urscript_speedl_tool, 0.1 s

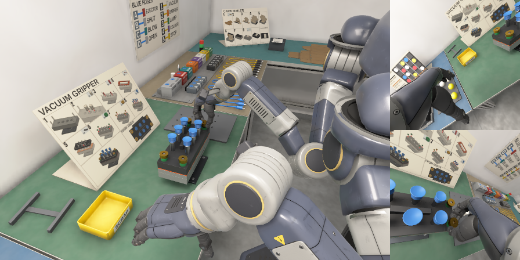R 35 476 725, 0 100 0, -65 1 76, 19, tips 16 29 124, 24 63 125, 6 62 125, -10 40 64, -21 40 57. L -29 411 248, 0 100 0, 92 0 -40, 96, tips 15 12 123, 21 -106 124, 4 -106 125, -13 -107 122, -28 -104 102. Base. Camera 1411, 0 57 82, 100 0 0

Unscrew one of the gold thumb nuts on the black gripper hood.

speedl(in_tool([0.002, 0.002, -0.006, -0.02, 0.02, -1.99]), a=5) # right
rq_move(245) # right
set_thumb([-0.003, 0.020, -0.012]) # right
set_index([-0.010, -0.018, -0.005]) # right
set_middle([0.000, -0.013, -0.005]) # right
set_ring([0.000, 0.001, -0.013]) # right
set_little([0.001, -0.004, -0.014]) # right
speedl(in_tool([0.000, 0.000, 0.000, 0.00, 0.00, 0.00]), a=5) # left
rq_move(0) # left
set_thumb([0.000, 0.000, 0.000]) # left
set_index([0.000, 0.000, 0.000]) # left
set_middle([0.000, 0.000, 0.000]) # left
set_ring([0.000, 0.000, 0.000]) # left
set_little([0.000, 0.000, 0.000]) # left
set_base([0.000, 0.000, 0.00])
